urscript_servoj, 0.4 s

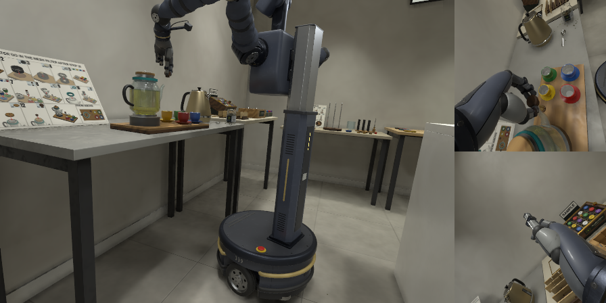R joints 30 115 -70 87 53 76 133, 388 -547 1170, 36 93 8, 90 -37 23, 0, tips 64 96 80, 23 80 105, 5 84 111, -13 79 106, -32 68 91. L joints 49 125 -56 117 143 -56 -60, 315 453 1047, 1 -1 -100, -72 69 -2, 20, tips 15 -29 124, 24 -64 125, 7 -65 125, -10 -43 56, -22 -42 51. Torso joints 668. Base. Camera -601 1156 931, 61 -77 -19, -77 -63 7
servoj([0.5239, 2.0086, -1.2295, 1.5131, 0.9237, 1.3285, 2.3271]) # right
rq_move(255) # right
set_thumb([0.064, 0.096, 0.080]) # right
set_index([0.023, 0.080, 0.105]) # right
set_middle([0.005, 0.084, 0.111]) # right
set_ring([-0.013, 0.079, 0.106]) # right
set_little([-0.032, 0.068, 0.091]) # right
servoj([0.8561, 2.1881, -0.9782, 2.0473, 2.4898, -0.9726, -1.0544]) # left
rq_move(201) # left
set_thumb([0.015, -0.029, 0.124]) # left
set_index([0.024, -0.064, 0.125]) # left
set_middle([0.007, -0.065, 0.125]) # left
set_ring([-0.010, -0.043, 0.056]) # left
set_little([-0.022, -0.042, 0.051]) # left
set_torso([0.668])
set_base([0.000, 0.000, 0.0000])

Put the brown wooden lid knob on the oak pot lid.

servoj([0.5239, 2.0085, -1.2296, 1.5141, 0.9238, 1.3276, 2.3263]) # right
set_thumb([0.065, 0.096, 0.080]) # right
set_middle([0.005, 0.084, 0.112]) # right
set_ring([-0.013, 0.078, 0.106]) # right
servoj([0.8984, 2.2186, -1.0123, 1.8630, 2.4732, -1.0183, -0.9609]) # left
rq_move(240) # left
set_thumb([0.018, -0.044, 0.120]) # left
set_index([0.023, -0.056, 0.123]) # left
set_middle([0.006, -0.057, 0.123]) # left
set_ring([-0.011, -0.044, 0.055]) # left
set_little([-0.021, -0.041, 0.052]) # left
